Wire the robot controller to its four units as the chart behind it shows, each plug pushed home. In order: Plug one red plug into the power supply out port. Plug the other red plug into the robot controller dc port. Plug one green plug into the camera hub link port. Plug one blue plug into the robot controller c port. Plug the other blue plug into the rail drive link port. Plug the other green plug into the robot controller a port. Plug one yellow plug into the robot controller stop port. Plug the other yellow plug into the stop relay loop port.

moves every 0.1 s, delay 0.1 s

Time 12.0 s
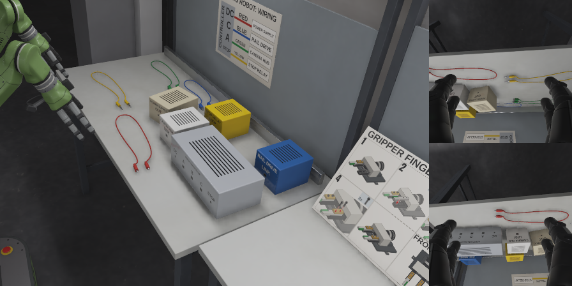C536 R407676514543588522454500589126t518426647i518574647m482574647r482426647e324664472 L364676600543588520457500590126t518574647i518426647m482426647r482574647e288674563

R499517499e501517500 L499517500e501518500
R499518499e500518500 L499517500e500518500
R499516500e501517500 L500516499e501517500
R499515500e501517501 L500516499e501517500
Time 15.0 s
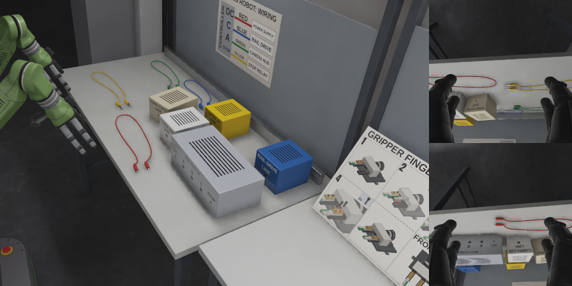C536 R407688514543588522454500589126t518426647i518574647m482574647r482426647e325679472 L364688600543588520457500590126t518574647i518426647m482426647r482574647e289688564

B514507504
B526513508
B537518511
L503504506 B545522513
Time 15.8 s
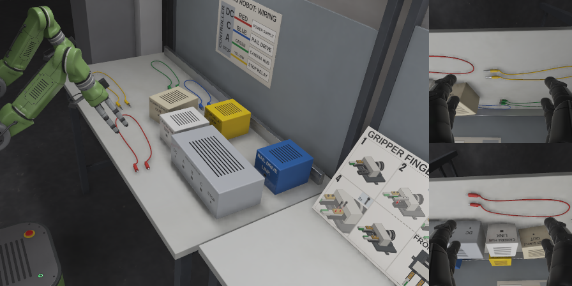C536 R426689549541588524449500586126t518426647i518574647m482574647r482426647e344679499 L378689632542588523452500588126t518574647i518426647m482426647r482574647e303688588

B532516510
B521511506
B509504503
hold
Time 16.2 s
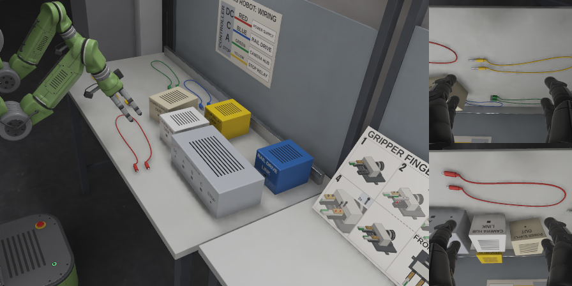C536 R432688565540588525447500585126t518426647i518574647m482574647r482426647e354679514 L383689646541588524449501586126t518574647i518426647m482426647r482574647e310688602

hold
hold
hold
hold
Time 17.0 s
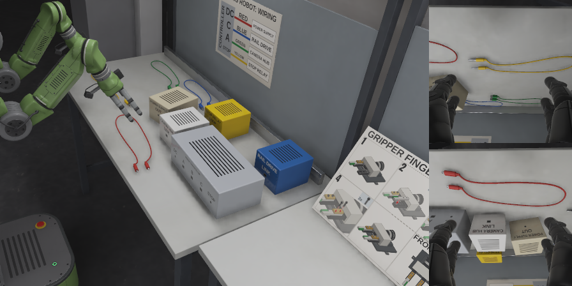C536 R432688564540588525447500585126t518426647i518574647m482574647r482426647e355679514 L383688645541588524449500586126t518574647i518426647m482426647r482574647e311688602

R500502498501503501500t500502500i500498500m500498500r500502500 Lt500498500i500502500m500502500r500498500
R502505497502506503500t500508500i500492500m500492500r500508500 Lt500492500i500508500m500508500r500492500
R503509495505512505500t500512500i500488500m500488500r500512500 Lt500488500i500512500m500512500r500488500
R505512492507518506500t500511500i500489500m500489500r500511500 Lt500489500i500511500m500511500r500489500
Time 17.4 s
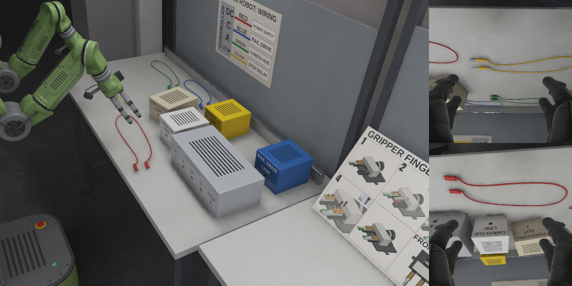C536 R433690562539588525453496588121t518431647i518568647m482568647r482432647e355679514 L382688644541588524449500586121t518569647i518431647m482431647r482569647e311688602

R506516489509524509500t500508500i500489500m500489500r500511500 Lt500492500i500511500m500511500r500489500
R508520487510529512500t500506500i500489500m500489500r500511500 Lt500494500i500511500m500511500r500489500
R509521486510531513500t500505500i500489500m500489500r500511500 Lt500495500i500511500m500511500r500489500
R510521487509531514500t500505500i500489500m500489500r500511500 Lt500495500i500511500m500511500r500489500
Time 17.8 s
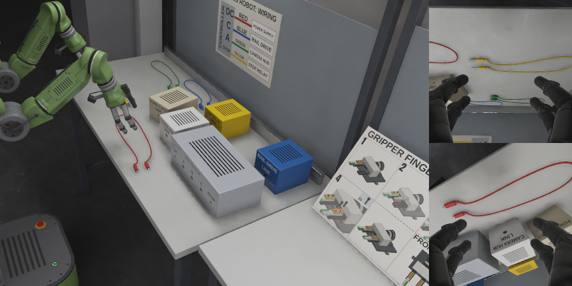C536 R437699557533592522498477597093t518444647i518553647m482553647r482447647e355678513 L382688644541588524449500586093t518557647i518447647m482447647r482553647e310688602

R511521487508531515500t500507499i500489496m500489496r500511496 Lt500493499i500511496m500511496r500489496
R512520486507532516500t500508499i500489492m500489492r500511492 Lt500492499i500511492m500511492r500489492
R513520486506532517500t500509500i500488487m500488487r500512487 Lt500491500i500512487m500512487r500488487
R513520486505531518500t500509497i500488487m500488487r500512487 Lt500491497i500512487m500512487r500488487
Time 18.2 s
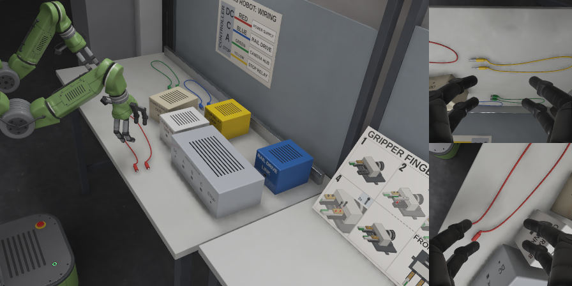C536 R441708552522596520544472586072t518451646i518540642m482540642r482460642e359676514 L382688644541588524449500586072t518549646i518460642m482460642r482540642e310688602

R513519486504531519500t500509493i500489491m500489491r500511491 Lt500491493i500511491m500511491r500489491
R513518486502530519500t500509490i500490496m500490496r500510496 Lt500491490i500511496m500511496r500489496
R512515488500525516500t500511487i500494499m500494499r500506499 Lt500489487i500510499m500510499r500490499
R509513490500520513500t500510491i500495500m500495500r500505500e524494501 Lt500490491i500505500m500505500r500495500
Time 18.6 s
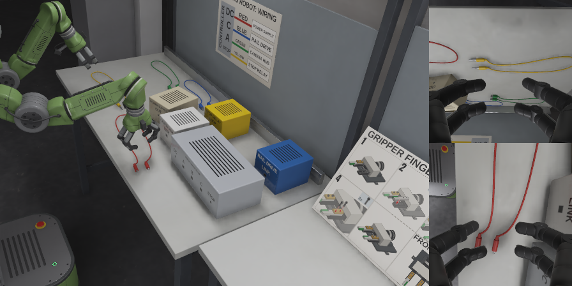C536 R447716546502598519583488555047t518464638i518526631m482526631r482474631e371671516 L383688644541588524449500586046t518537638i518474631m482474631r482526631e310688602

R506509493499514509500t500509495m500498500r500502500 Lt500491495i500505500m500505500r500495500
R503505496499509505500t500506499 Lt500494499i500504500m500504500r500496500
R500501498500504502500t500505500 Lt500495500
Rt500500499i500493497m500493497r500507497 Lt500494500
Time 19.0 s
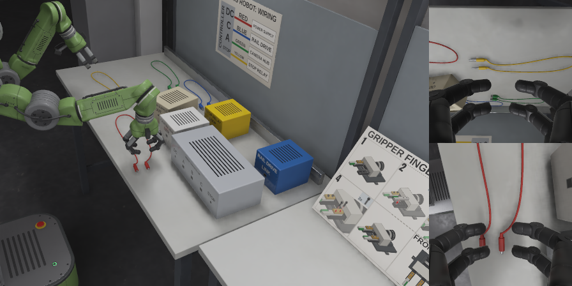C536 R450720543493598518593500538033t518474631i518523631m482523631r482477631e379669516 L383688644541588524449500586029t518526631i518480631m482480631r482520631e311689602

Rt500502500i500501500m500499500r500501500 Lt500497499i500502499m500502499r500498499
Ri500501500m500501500r500499500 Lt500494498i500507497m500507497r500493497
Rt500502500 Lt500496500i500501500m500501500r500499500
Lt500497499i500504499m500504499r500496499
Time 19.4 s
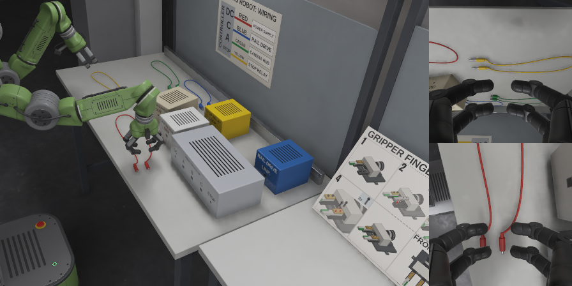C536 R449720543493598518593500538030t518477631i518522630m482522630r482478630e379668516 L382688644541588524449500586019t518520630i518485629m482485629r482515629e311689602

R499502500t500505499i500495500m500495500r500505500 Lt500500501i500498501m500498501r500502501
R499507501t500506500i500495500m500495500r500505500 Li500497501m500497501r500503501
R500513502 Lt500500501
R500519503500499500500t500501499i500498499m500498499r500502499
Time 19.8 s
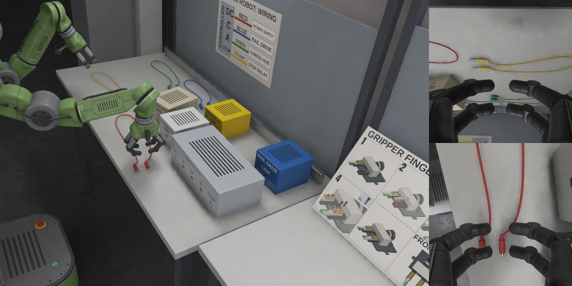C536 R450723544493598519592500538021t518482630i518518630m482519630r482481630e379669516 L382688644541588524449500586019t518518631i518483630m482483630r482517630e311689602

R499522503t500504498i500493497m500493497r500507497
R499521501t500498500i500500501m500500501r500500501
R499516500t500502500i500495499m500495499r500505499
R499509500t500499501i500503502m500502502r500498502
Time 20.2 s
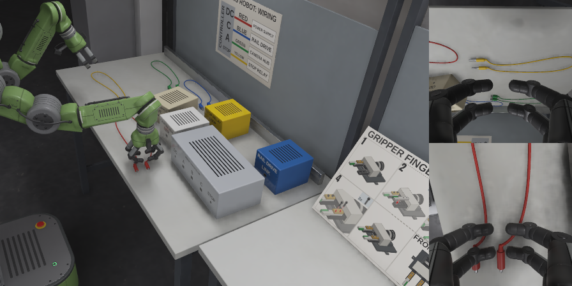C536 R450732545492598518592500539016t518483630i518515629m482515629r482485629e379672516 L383688644541588524449500586020t518518631i518482630m482482630r482518630e311689602

R499504500i500502501
Rr500497501
Rr500497501
R499500500t500503500i500497500m500498500r500502500
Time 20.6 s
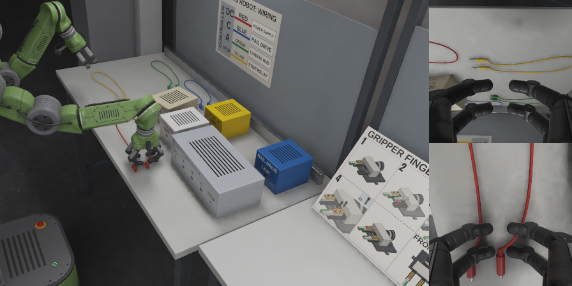C536 R450734545492598518592500539018t518483630i518517631m482516630r482484630e379673516 L382688644541588524449500586020t518518631i518482630m482482630r482518630e311689602

Rt500506500i500495500m500496500r500504500
hold
Rt500504500i500495500m500496500r500504500
Rt500503500i500495500m500496500r500504500
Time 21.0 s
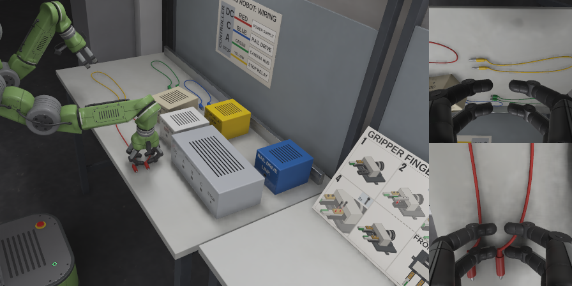C536 R450734545492598518592500539008t518489630i518512631m482513630r482487630e379673516 L382688644541588524449500586020t518518631i518482630m482482630r482518630e311689602

Rt500503500i500495500m500496500r500500501
Rt500503500i500495500m500496500
Rt500504500i500495500m500495500
Rt500504500i500495500m500495500r500499500
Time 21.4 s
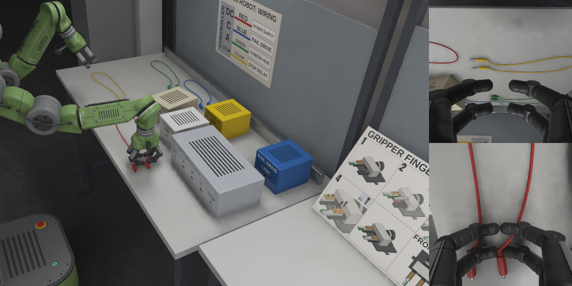C536 R450734545492598518592500539000t518492630i518507631m482510630r482488630e379673516 L382688644541588524449500586020t518518631i518482630m482482630r482518630e311689602

Rt500504500i500495500m500501500
Rt500505500i500494499m500501500
Rt500505499
Rt500506498
Rt500504496i500493495m500496498r500504498
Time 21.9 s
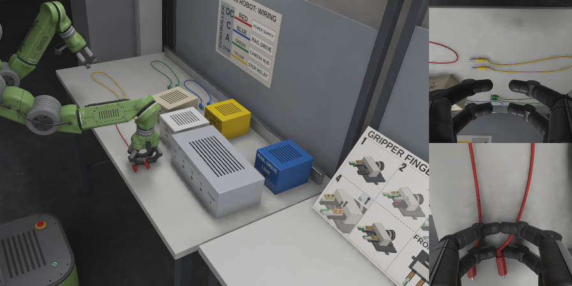C536 R450734545492598518592500539000t518494633i518506633m482509630r482487630e379673516 L382688644541588524449500586020t518518631i518482630m482482630r482518630e311689602

Rt500509493i500485489m500488494r500511494
Rt500514488i500477482m500481487r500519488
R499495499t500517486i500473477m500477483r500523484
R499490499i500473478
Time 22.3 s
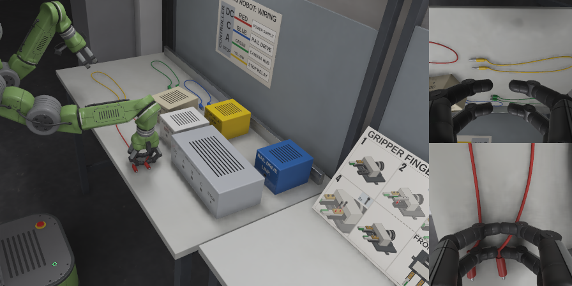C536 R450734545492598518592500539000t518495631i518505632m482506629r482489629e379673516 L383688644541588524449500586020t518518631i518482630m482482630r482518630e311689602

R500481500m500479485r500522485
R500473500
R499467500
R499465500
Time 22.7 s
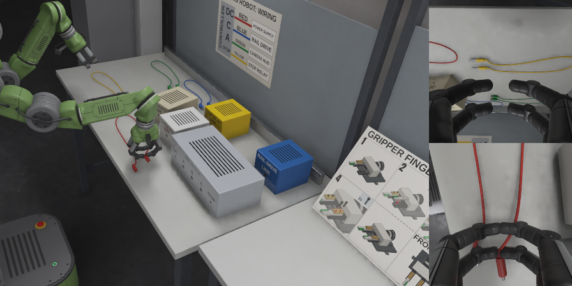C536 R450725545493598518592500539000t518495631i518505632m482506629r482489629e379671516 L383688644541588524449500586020t518518631i518482630m482482630r482518630e311689602

R499471500
R499482500
R499491500
hold
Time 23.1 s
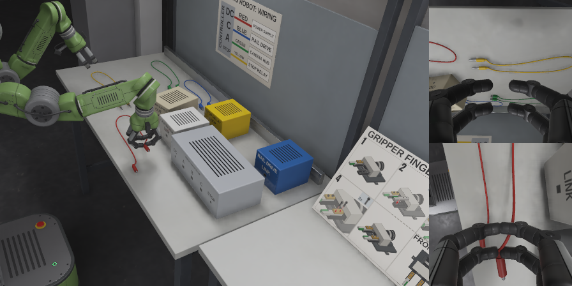C536 R450714545493598518592500539000t518495631i518505632m482506629r482489629e380665517 L382688644541588524449500586020t518518631i518482630m482482630r482518630e311689602

hold
hold
R499497502500497498500 L504500499500501500500
R498495506500494496500 L510500499500502500500
R496492512501490492500 L519500498501503500500
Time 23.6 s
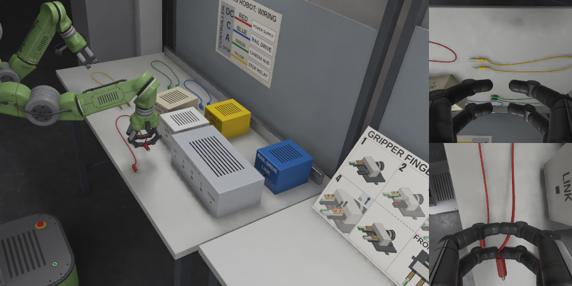C536 R450714545493598518591499540000t518495631i518505632m482506629r482489629e380665517 L383688644541588524450500586020t518518631i518482630m482482630r482518630e311688603

R495488517502485488500e486512502 L529499497501505499500e509500503
R494485522501480484500e492508501 L539500495501506499500e525495507
R493483526500477481500e481515503 L547500494501507499500e518497505
R493483529498474479500 L552501494501509499500
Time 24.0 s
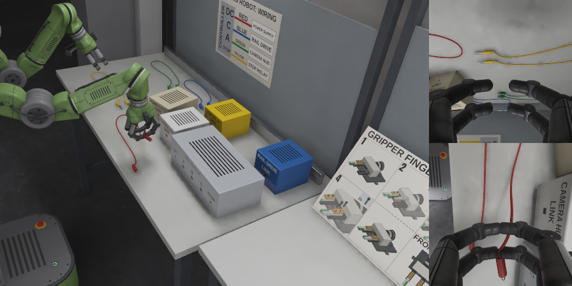C536 R448708554509598520575481563000t518495631i518505632m482506628r482489629e372671518 L399689643543587522457499590020t518518631i518482630m482482630r482518630e322685605

R493484529496472480500 L555500494501509498500
R493490530493472484500 L555502494501509497500
R494494531490471488500 L554503494501509496500
R495499531488470494500 L554505494501509495500
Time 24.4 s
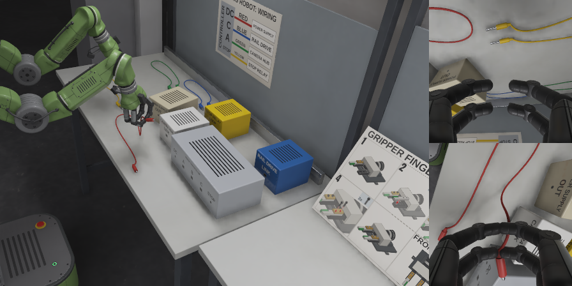C536 R446703565526594521541470586000t518495631i518505632m482506628r482489629e367674520 L420690641547587517468499595020t518518631i518482630m482482630r482518630e333681608

R495505531486470499500 L554506494501509494500
R496511529485471504500 L554507494501509492500
R496515527485472509500 L553508494500509492500
R496517526486473514500 L553509494500509491500
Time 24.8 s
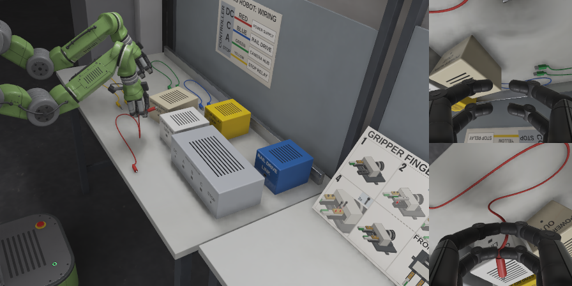C536 R444705579521597511496489599000t518495631i518505632m482506628r482489629e373672529 L445693638555583511481500598020t518518631i518482630m482482630r482518630e345675610

R497518525488474516500 L552509494501509491500
R499518524490475517500 L545508494501508492500
R499518523491477517500 L537508495501506492500
R498520518494482514500 L525513497501504494500
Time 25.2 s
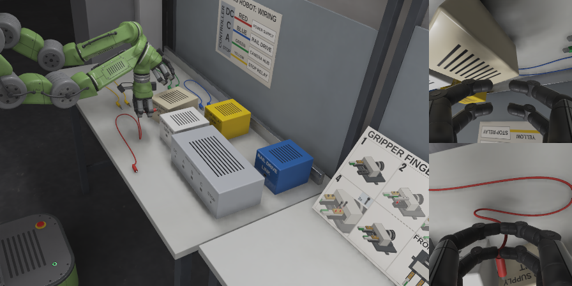C536 R443714590496600495457503590000t518495631i518505632m482506628r482489629e387663543 L468697635564577503494501600020t518518631i518482630m482482630r482518630e356666612

R498521512497488509500 L513518499
R498517505499494504500 L504518499500501498500
R498512501501498501500 L499516499
R498507499 L497514499
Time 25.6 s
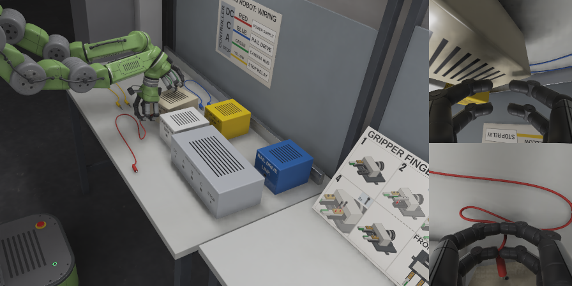C536 R442723596482597485440501580000t518495631i518505632m482506628r482489629e396656553 L477705635567574501498500600020t518518631i518482630m482482630r482518630e359662612

L496514498
L495518497
L494521497
L494521497i500499502
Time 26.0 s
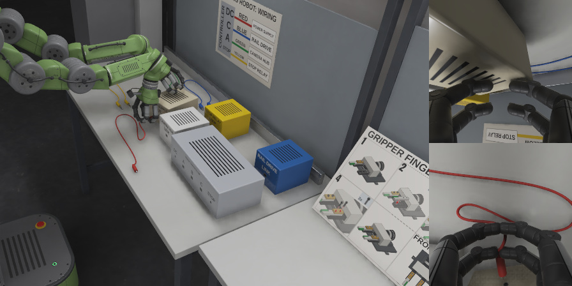C536 R442724595482597486439500579000t518495631i518505632m482506628r482489629e396657553 L477706635569572502498499600020t518519629i518483629m482482630r482518630e359662612

hold
Lt500499502i500499503
Li500498503
Lt500499501i500500501m500502499r500498499
Lt500497500i500504500m500506498r500494498
R501500500
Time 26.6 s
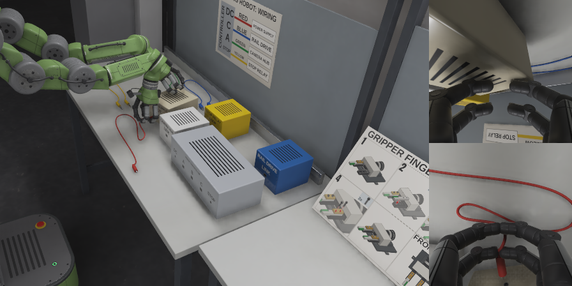C536 R442724595482597486439500580000t518495631i518505632m482506628r482489629e396657553 L477706635569572502498500600020t518519629i518483629m482483630r482517630e359662612

R501500501 Li500504500
Lt500498501m500501500r500499500
Li500501501m500499500r500501500
Lt500499502i500500502m500497501r500503501
Lt500500502i500499502
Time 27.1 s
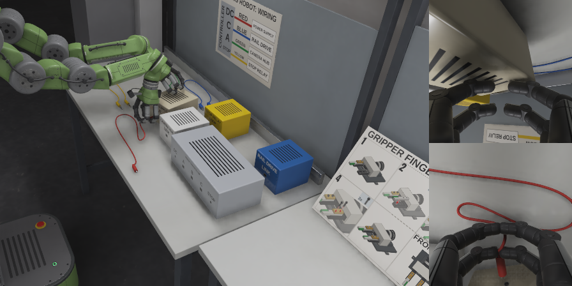C536 R442724595482597486439500580000t518495631i518505632m482506628r482489629e396656553 L477706634569572502498500600016t518517628i518485628m482487629r482513629e359662612

R500498501 Lm500497501r500503501
R499495503501499498500 Lt500501502i500499502
R499495503502499498500 Li500498503
hold
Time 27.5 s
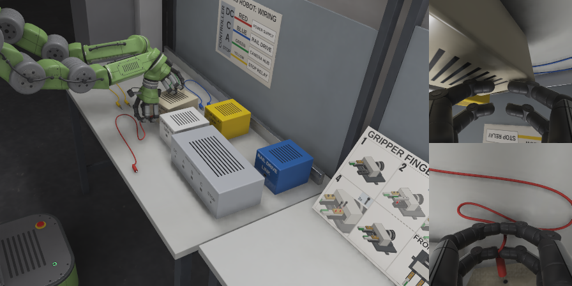C536 R442723596484598487439500579000t518495631i518505632m482506628r482489629e395657552 L477706634569572501498500600016t518516628i518485628m482484630r482516630e359662612

R501501501
R502502502 Lm500499501r500501501
R502502502
R502503502
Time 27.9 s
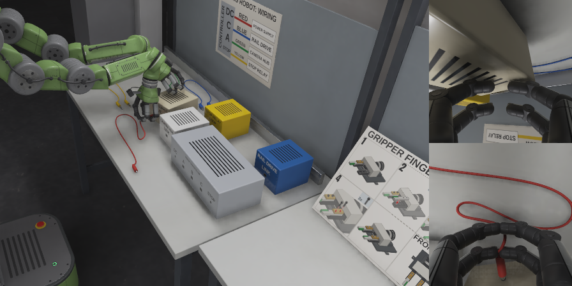C536 R442723597484598488439500579000t518495631i518505632m482506628r482489629e395657553 L477706634569572501498500600016t518516628i518485628m482484630r482516630e359662612

R502503503
R502502502
R502501502
R503501503
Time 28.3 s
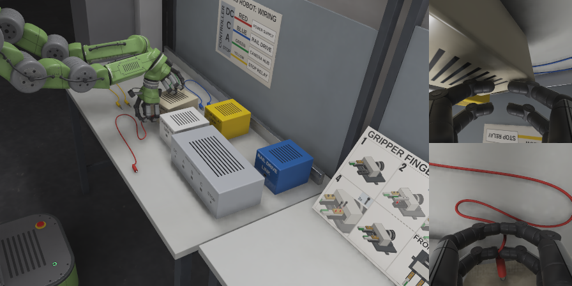C536 R443725598484598488439500579000t518495631i518505632m482506628r482489629e397656554 L477706634569572501498500600016t518516628i518485628m482483631r482517631e359662612

hold
R501499502
hold
hold
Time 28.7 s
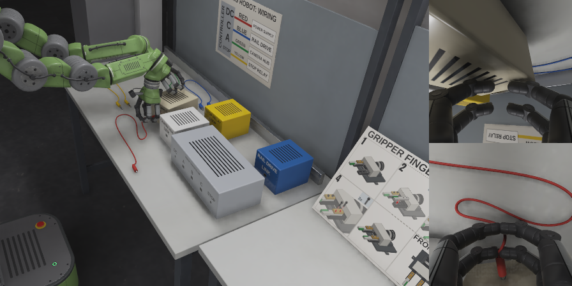C536 R444725598484598488439500579000t518495631i518505632m482506628r482489629e397655554 L477706634569572501498500600016t518516628i518485628m482483631r482517631e359662612

hold
R502498504
R504497506
R505497507
